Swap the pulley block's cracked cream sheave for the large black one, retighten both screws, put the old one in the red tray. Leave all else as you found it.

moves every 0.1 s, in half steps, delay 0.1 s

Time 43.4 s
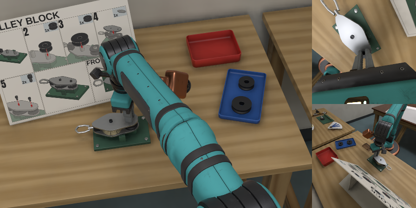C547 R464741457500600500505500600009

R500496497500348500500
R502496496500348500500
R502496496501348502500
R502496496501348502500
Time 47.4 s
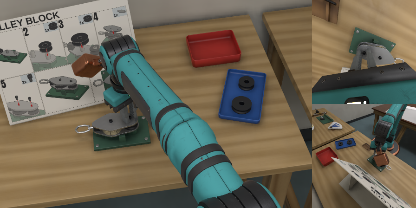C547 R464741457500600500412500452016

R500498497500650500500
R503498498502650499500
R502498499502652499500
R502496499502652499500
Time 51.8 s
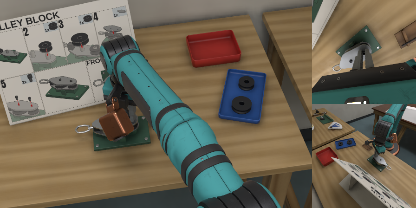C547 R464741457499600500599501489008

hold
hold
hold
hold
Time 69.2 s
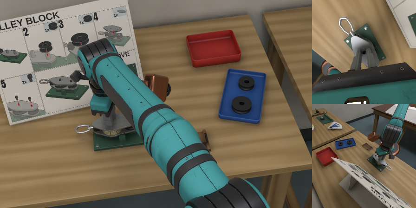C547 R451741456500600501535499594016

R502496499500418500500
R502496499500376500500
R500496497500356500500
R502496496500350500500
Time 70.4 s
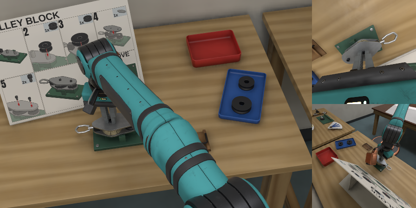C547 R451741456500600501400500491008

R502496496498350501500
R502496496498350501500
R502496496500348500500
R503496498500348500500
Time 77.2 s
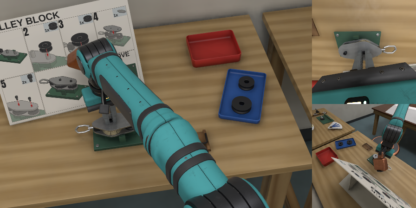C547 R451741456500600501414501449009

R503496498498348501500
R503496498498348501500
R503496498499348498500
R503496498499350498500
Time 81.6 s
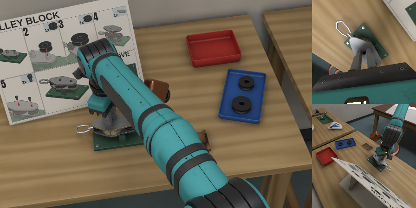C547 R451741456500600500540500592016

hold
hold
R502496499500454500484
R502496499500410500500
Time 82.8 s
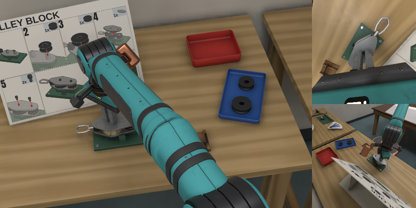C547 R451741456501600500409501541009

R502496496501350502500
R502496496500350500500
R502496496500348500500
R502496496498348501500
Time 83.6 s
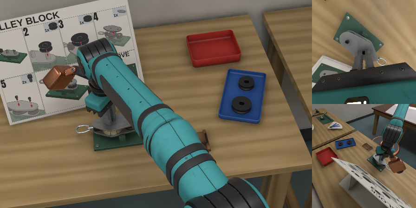C547 R451741456500600501464501407009

R505496496499348498500
R505496496499348498500
R503496498499348498500
R503496498499350498500
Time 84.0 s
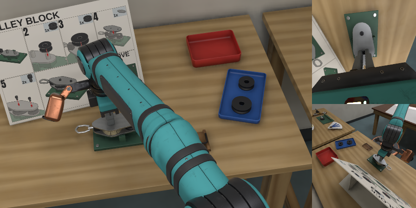C547 R451741456499600501544501410009

R503496498499350498500
R503496498500350497500
R504496499500348497500
R504496499500348497500
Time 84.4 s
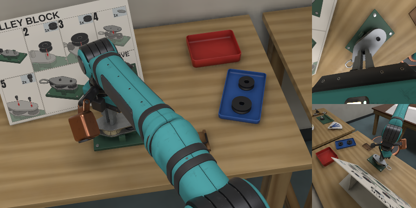C547 R451741456499600500595501470009

R504496499500376497500
R502496499502422499515
R502496499502492499507
R502496499502560499500
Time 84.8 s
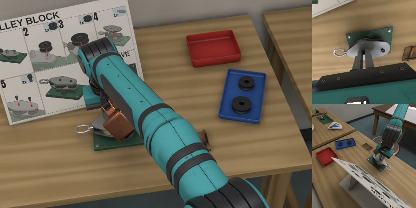C547 R451741456499600500598501521009

R502496499502610499500
R502496499502638499500
R502498499500648500500
R502498499500652500500
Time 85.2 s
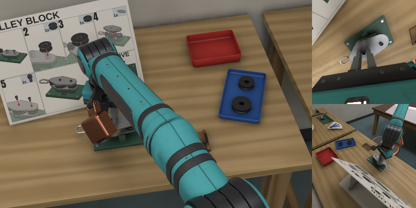C547 R451741456500600500591500459016

R502498499500652500500
R503498498501652502500
R502498496501652502500
R502498496501650502500
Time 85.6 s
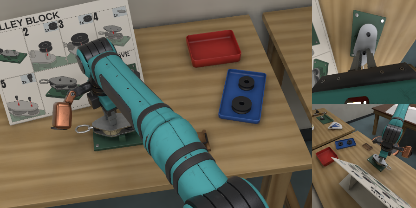C547 R451741456500600500532500405016

R500496497501650502500
R500496497501650502500
R500496497501652502500
R500496497501652502500
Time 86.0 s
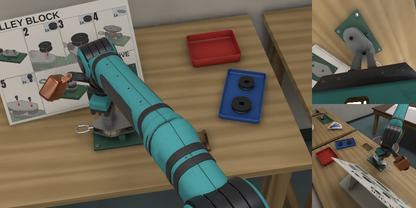C547 R451741456500600500454500411016

R502498499500652500500
R502498499502650499500
R502498499502650499500
R500496497502650499500
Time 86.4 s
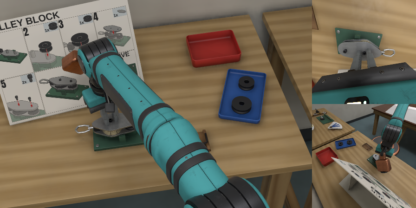C547 R451741456500600500404500473016

R500496497500652500500
R500496497500652500500
R502498499500652500500
R502498499502650499500
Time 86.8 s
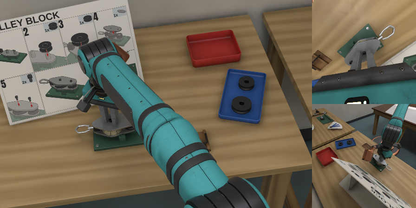C547 R451741456499600500415500552016

R502498496502650499500
R500496497500650500500
R500496497500652500500
R502496499498652501500
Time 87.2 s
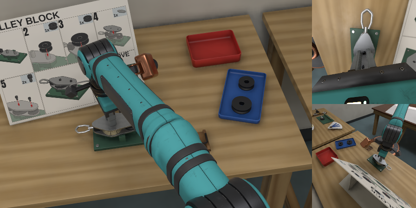C547 R451741456499600501479499598016

R502498499497652500500
R500498497497650500500
R500498497499644498500
R500496497500606500500
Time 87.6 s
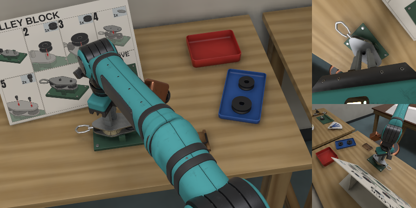C547 R451742456500600500556500583016

R503496498500554500484
R503496498500480500500
R502496499500418500500
R502496499500376500500
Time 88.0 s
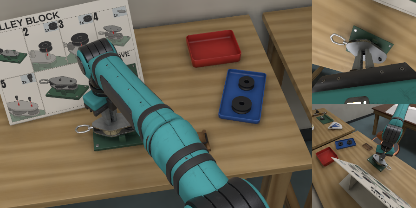C547 R451741456500600500564500577008

R502496499500356500500
R500496497500350500500
R500496497500350500500
R500496497502350499500
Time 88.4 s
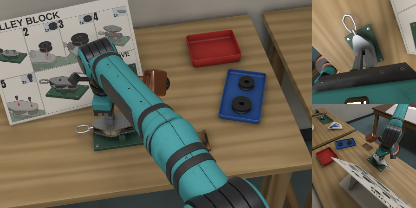C547 R451741456500600500491500600008

R502496496503350500500
R502496496501350502500
R502496496501348502500
R502496496500348500500
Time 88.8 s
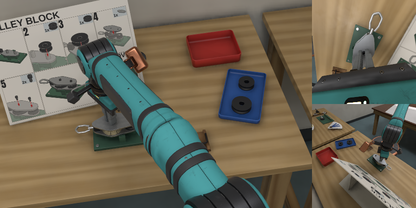C547 R451741456500600500422500562008

R502496496500348500500
R502496496500350500500
R502496496500350500500
R502496496498350501500
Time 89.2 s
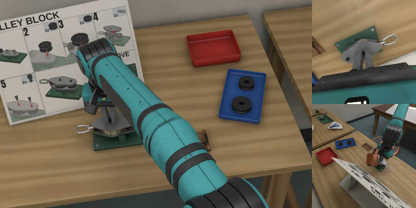C547 R451741456500600500401501485008

R502496496498348501500
R502496496498348501500
R502496496500348500500
R503496498500350500500
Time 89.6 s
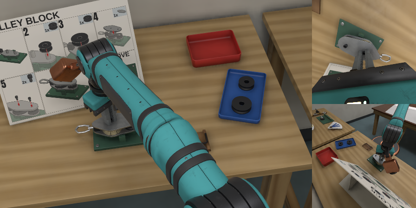C547 R451741456500600501443501418008

R503496498499350498500
R503496498499350498500
R503496498499348498500
R503496498499348498500
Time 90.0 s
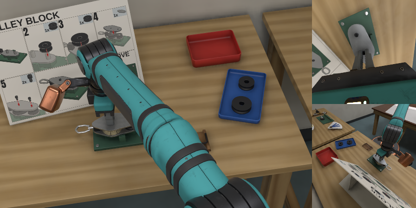C547 R451741456500600501521501402008

R503496498499348498500
R503496498499350498500
R503496498499350498500
R503496498499350498500
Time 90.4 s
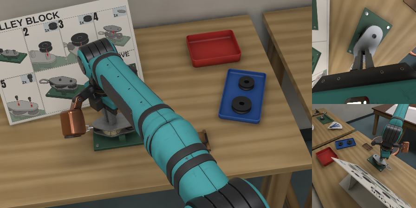C547 R451741456499600500585501448008

R503496498500348497500
R503496498500370497500
R503496498502412499500
hold
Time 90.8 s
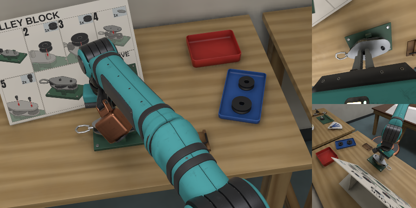C547 R451741456499600500599501517008

hold
hold
hold
hold
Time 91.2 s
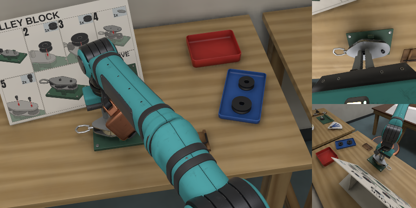C547 R451741456499600500597501525008

R503496498499546498514
R502496499500592500507
R502496499500632500500
R500498497500648500500
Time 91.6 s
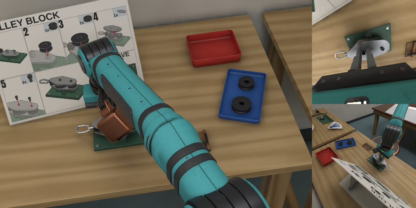C547 R451741456500600500599500489015

R500498497500652500500
R500498497500652500500
R500498497500652500500
R500498497501654502500
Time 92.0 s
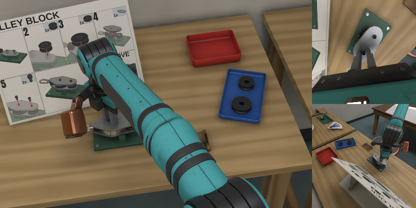C547 R451741456500600500560500420015

R502498499501654502500
R503496498501654502500
R503496498501654502500
R500496497501652502500
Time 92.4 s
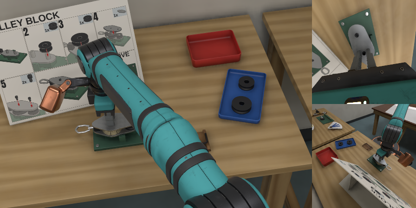C547 R451741456500600500481500402015

R500498497500652500500
R500498497500652500500
R502498499502654499500
R502496499502654499500
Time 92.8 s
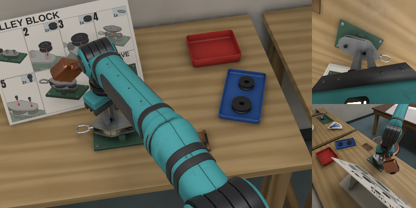C547 R451741456500600499415499447015

R500496497502654499500
R500496497502654499500
R500498497502652499500
R500498497502652499500
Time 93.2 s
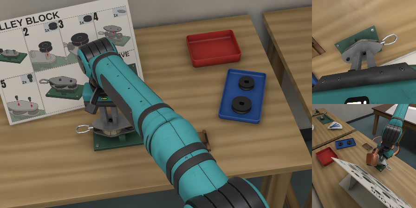C547 R451741456500600500404500527015

R502498499500652500500
R502496499500654500500
R502496499500654500500
R500496497500654500500
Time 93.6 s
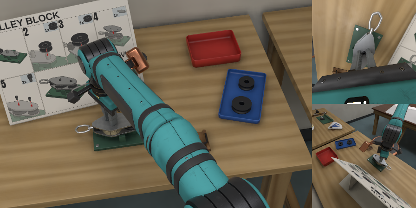C547 R451741456500600500454500589015

R502498496500650500500
R502498496500616500500
R502498499499568498485
R502496499499494498500
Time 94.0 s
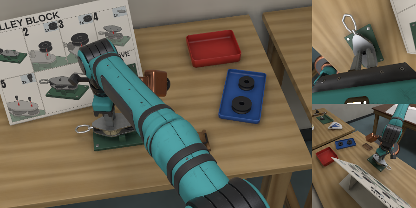C547 R451741456500600501520499598015

R502496499499428498500
R500496497500380500500
R500496497500358500500
R500496497500350500500
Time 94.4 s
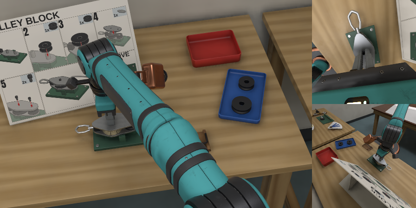C547 R451741456500600500474500596008

R500496497500346500500
R500496497501346502500
R502496496501346502500
R502496496501346502500
